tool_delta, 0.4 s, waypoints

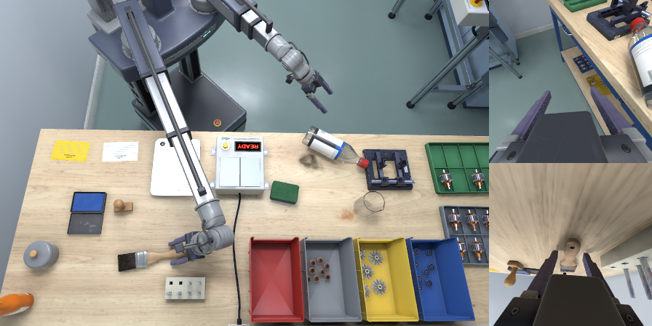R -188 1083 82, -66 74 -12, 18 0 -98, 50. L 369 1069 661, 69 68 -24, -34 0 -94, 80. Camera 1104, 4 94 35, 100 -4 0

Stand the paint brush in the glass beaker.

R503500503501503500460 L500500500500500500500
